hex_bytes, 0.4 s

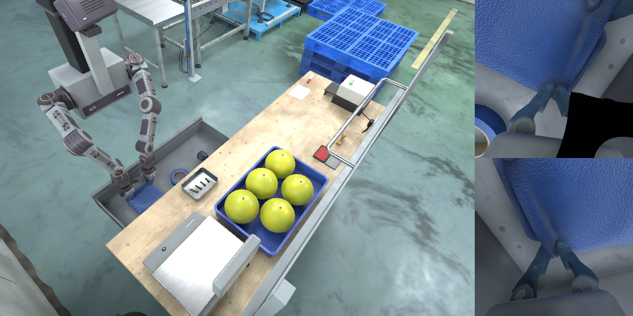R -474 1293 717, 4 100 -3, 75 -5 -66, 5. L -398 1296 810, -8 97 -23, -89 4 45, 0. Base. Camera 2069, 6 79 62, 100 -7 0

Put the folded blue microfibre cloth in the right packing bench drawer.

7478247D6800800800FFF7FC7FE812800800800FE9800800800
